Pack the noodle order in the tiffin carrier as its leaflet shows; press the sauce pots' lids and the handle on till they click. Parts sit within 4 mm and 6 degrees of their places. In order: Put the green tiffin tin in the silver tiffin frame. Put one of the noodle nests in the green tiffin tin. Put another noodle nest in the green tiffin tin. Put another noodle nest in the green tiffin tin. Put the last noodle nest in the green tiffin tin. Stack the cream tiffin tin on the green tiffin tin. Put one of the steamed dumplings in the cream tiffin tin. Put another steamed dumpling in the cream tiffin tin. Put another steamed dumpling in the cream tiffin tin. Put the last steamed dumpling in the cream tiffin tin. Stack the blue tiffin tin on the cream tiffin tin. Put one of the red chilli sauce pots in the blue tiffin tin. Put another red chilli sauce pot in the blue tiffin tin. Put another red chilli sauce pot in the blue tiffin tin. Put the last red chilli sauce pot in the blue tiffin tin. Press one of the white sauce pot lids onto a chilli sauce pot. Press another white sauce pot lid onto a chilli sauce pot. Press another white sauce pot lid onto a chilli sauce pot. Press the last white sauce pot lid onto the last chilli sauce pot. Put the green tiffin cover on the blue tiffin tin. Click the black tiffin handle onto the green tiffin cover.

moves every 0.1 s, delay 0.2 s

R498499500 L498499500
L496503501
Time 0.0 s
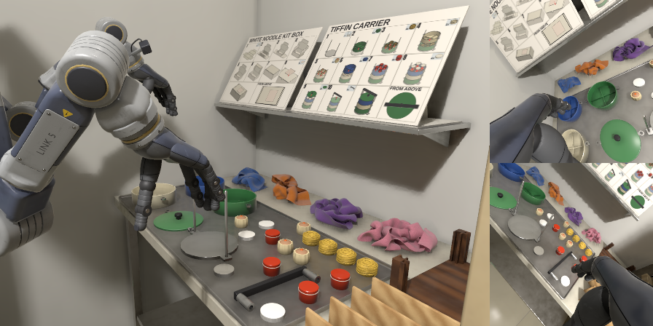C514 R475552383500600500565500576096t515488623i521606624m504606625r487607622l472604602e413554382 L441527509500600500435500424096t515512623i521394624m504394625r487393622l472396602e369530475

L492509502
L485519504
L478530507
L473538509
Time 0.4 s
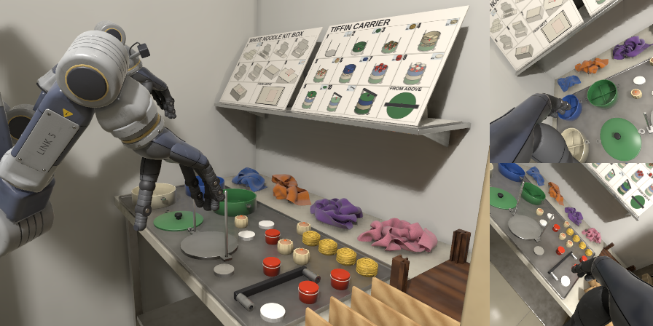C514 R475552383500600500565500576096t515488623i521606624m504606625r487607622l472604602e413554382 L439531510500600500435500424096t515512623i521394624m504394625r487393622l472396602e368531475

L471541509
L470542509
L470542510
L471541509
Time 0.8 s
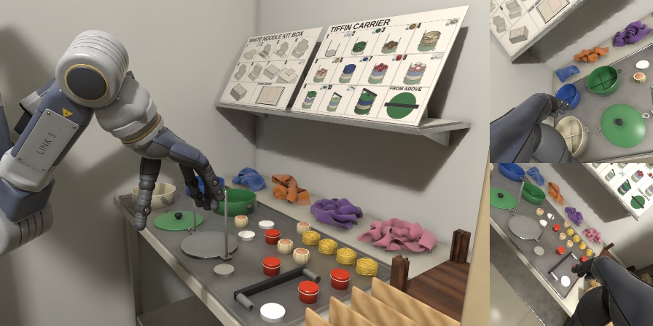C514 R475552383500600500565500576096t515488623i521606624m504606625r487607622l472604602e413554382 L428548514500600500434500424096t515512623i521394624m504394625r487393622l472396602e355543472

L472539508
L477531507
L485520505
L492511502
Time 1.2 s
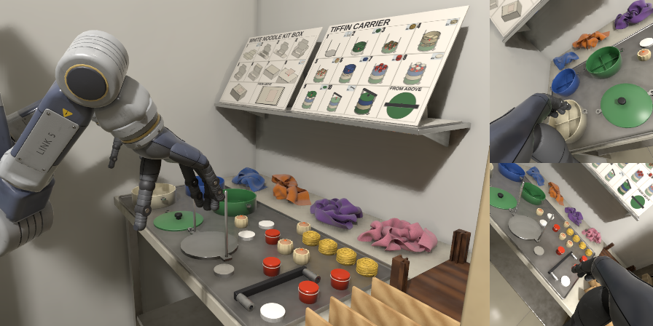C514 R475552383500600500565500576096t515488623i521606624m504606625r487607622l472604602e413554382 L415566518499600500434500425096t515512623i521394624m504394625r487393622l472396602e340551466

hold
L499500500
L499499500
hold
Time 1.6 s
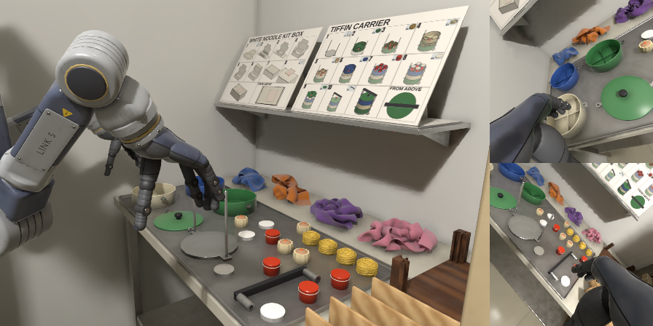C514 R475552383500600500565500576096t515488623i521606624m504606625r487607622l472604602e413554382 L413570519500600500434500424096t515512623i521394624m504394625r487393622l472396602e335553463

hold
hold
L498499499
hold
L498499500
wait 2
R499499500
R499494500e500495500 L499494500e500495500
R499486499e500486500 L499486499e500486500
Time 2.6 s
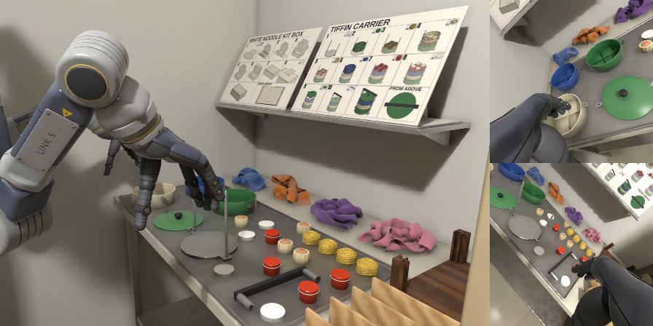C514 R475552383500600500565500576096t515488623i521606624m504606625r487607622l472604602e413554382 L413570519500600500434500424096t515512623i521394624m504394625r487393622l472396602e335553463

R499478499e501480500 L499479499e500480500
R498474500e503478500 L498475499e502478501
R498475500e503479499 L498475500e502479501
R499478500e501480498 L499477500e501479501
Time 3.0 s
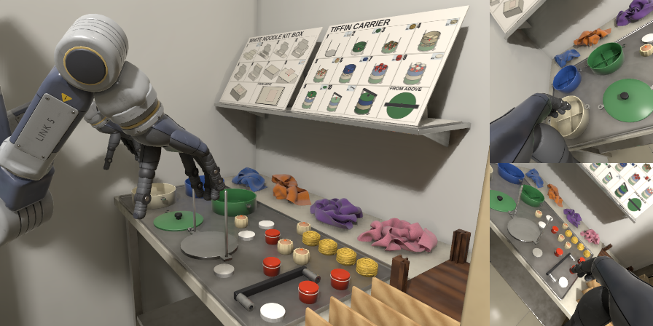C514 R475545383500600500565500576096t515488623i521606624m504606625r487607622l472604602e414547382 L413563519500600500434500424096t515512623i521394624m504394625r487393622l472396602e335545463

R499479500e500480499 L499479500e501480501
R499481499e499480502 L499482500e499480500
R498488499e495483503 L499488500e498482499
R498496500
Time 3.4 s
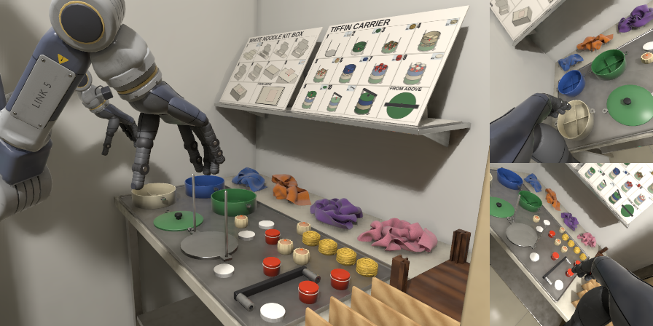C514 R475536383500600500565500576096t515488623i521606624m504606625r487607622l472604602e414540381 L413554519500600500434500424096t515512623i521394624m504394625r487393622l472396602e336538464

hold
R499499500
hold
hold
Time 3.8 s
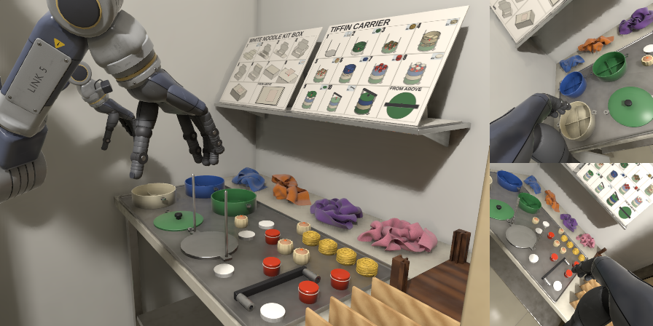C514 R475533383500600500565500576096t515488623i521606624m504606625r487607622l472604602e413535382 L412551519499600500434500424096t515512623i521394624m504394625r487393622l472396602e335534463

B501499499
B507496496
B515490492
B524483487
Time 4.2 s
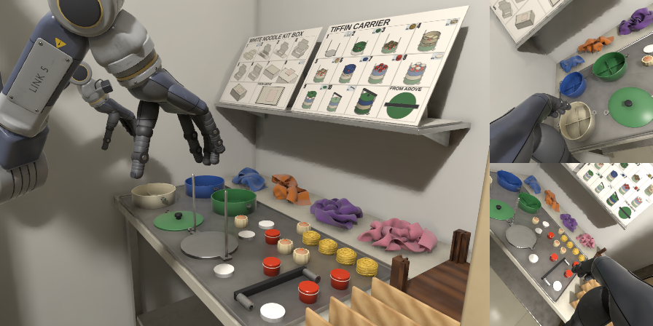C514 R475533383500600500566500576096t515488623i521606624m504606625r487607622l472604602e413535382 L413551519500600500434500425096t515512623i521394624m504394625r487393622l472396602e335534463

B532477482
B540473478
B545469475
B549466472
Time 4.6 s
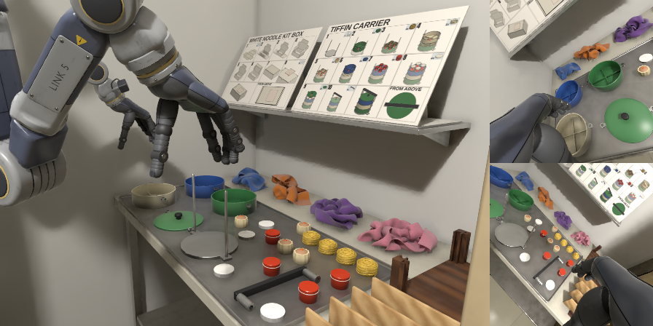C514 R485532381500600500568500573096t515488623i521606624m504606625r487607622l472604602e424535382 L428551519500600500432500427096t515512623i521394624m504394625r487393622l472396602e350534467

B551464471
B552463470
B552463470
B551464471
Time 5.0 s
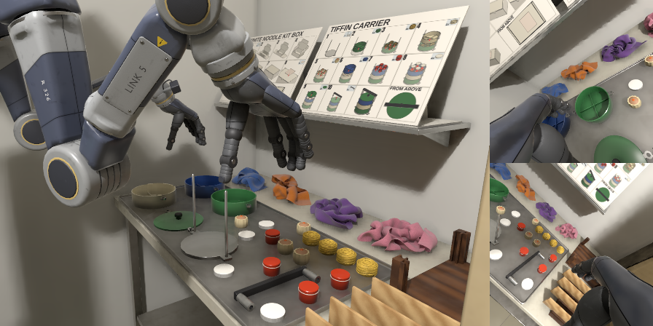C514 R510533375500600500574500567096t515488623i521606624m504606625r487607622l472604602e448535382 L464551518500600500426500433096t515512623i521394624m504394625r487393622l472396602e381534472

B548466473
B544469475
B538474479
B530479483
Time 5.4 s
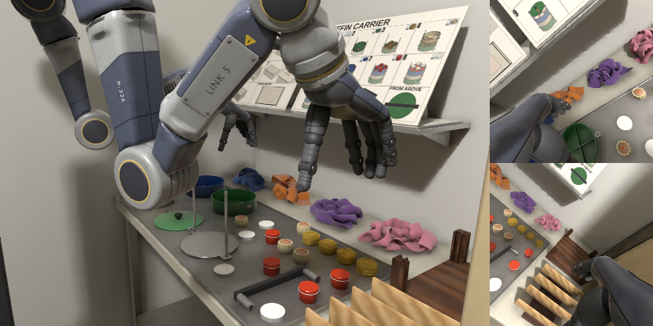C514 R534533366500600500580500560096t515488623i521606624m504606625r487607622l472604602e473535378 L502551512499600500420500440096t515512623i521394624m504394625r487393622l472396602e414534474

B522485487
B514491492
B506496497
hold
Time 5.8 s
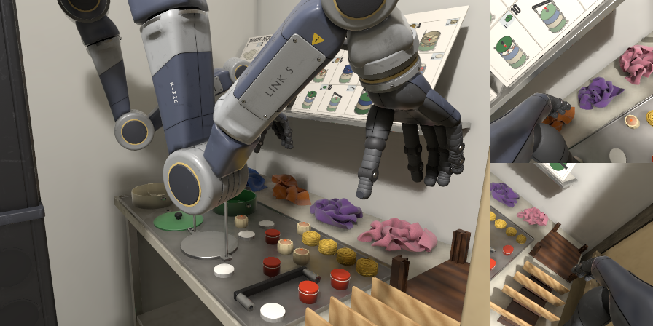C514 R549533359499600500583500555096t515488623i521606624m504606625r487607622l472604602e488535375 L525551507499600500417500445096t515512623i521394624m504394625r487393622l472396602e434534474

hold
hold
hold
hold
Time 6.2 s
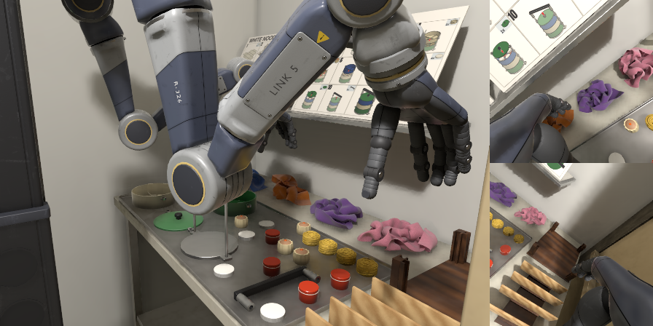C514 R549533359500600500584500555096t515488623i521606624m504606625r487607622l472604602e489535375 L526551507500600500416500445096t515512623i521394624m504394625r487393622l472396602e436534474

hold
hold
hold
hold
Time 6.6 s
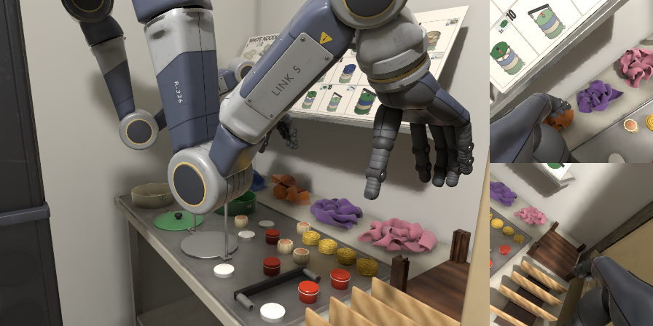C514 R550533359500600500584500555096t515488623i521606624m504606625r487607622l472604602e489535375 L527551507499600500416500445096t515512623i521394624m504394625r487393622l472396602e437534474

hold
Li499500500m500507500r500502500
Li497500500m500533494r500520501l501508504
Li495500500m501555473r501551487l503537506
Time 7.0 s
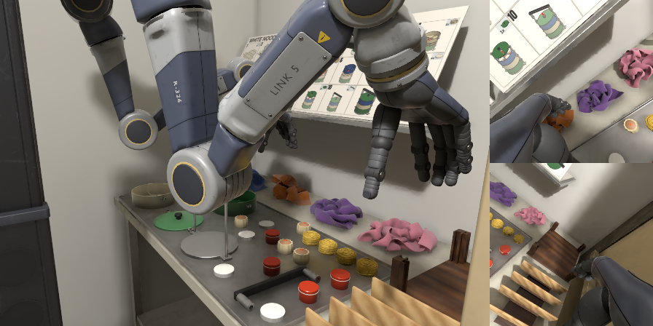C514 R550533359500600500584500555096t515488623i521606624m504606625r487607622l472604602e489535375 L526551507500600500416500445096t515512623i521394624m504394625r487393622l472396602e437534474

Li495500500m502550457r502561457l507561486
Lm502526462r502540448l506552460
Lm501508479r502514464l504525456
Lr501501488l500503472
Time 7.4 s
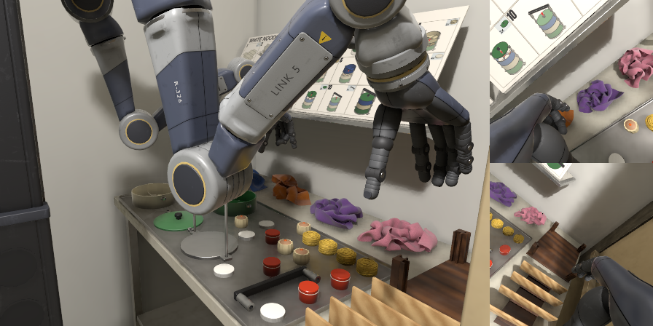C514 R550533359500600500584500555096t515488623i521606624m504606625r487607622l472604602e489535375 L527551507500600500416500445075t515512623i516395624m505449599r488447605l475437607e437534474

Lm500500495r500500498l500500492
Lr500499496l500499496
hold
Lm500500499r500500498l500500498
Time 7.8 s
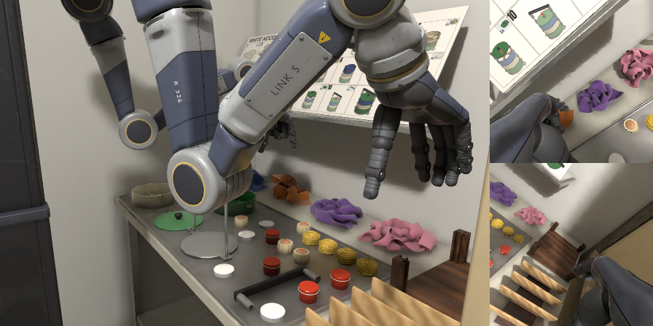C514 R550533359500600500584500555096t515488623i521606624m504606625r487607622l472604602e489535375 L526551507500600500416500445072t515512623i515395624m506456576r490460570l479462562e437534474

Rm500497500 Lr500500499
Ri498500500m500480498r500487501l500497502
Ri496500500m500453483r500460494l502476507
Ri495500500m502445459r502440468l506444494
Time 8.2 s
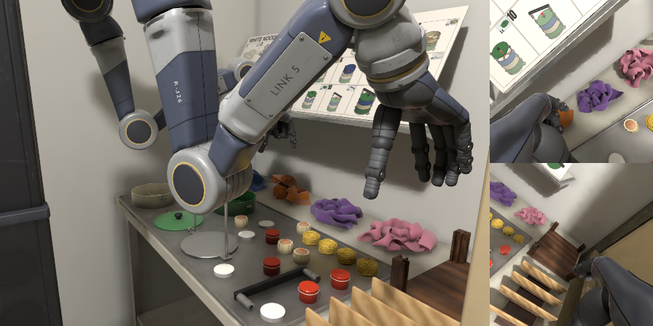C514 R550533359500600500584500555096t515488623i521606624m504606625r487607622l472604602e489535375 L526551507500600500416500445072t515512623i515395624m506456575r490460567l478461560e437534474

Rm503463455r503451451l507440465
Ri498500500m502486469r503477455l504464454
Rl501493468
Rm500499496r500500492l500501487
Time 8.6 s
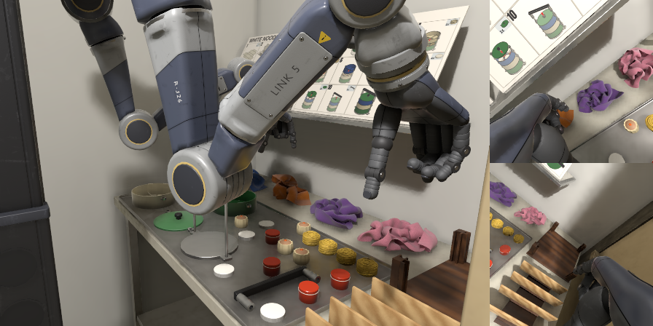C514 R550533359500600500584500555072t515488623i516604624m506546587r489544591l477547595e489535375 L526551507500600500416500445072t515512623i515395624m506456574r490460566l478461560e437534474

Rr500501497l501501495
hold
Rr500500499
hold
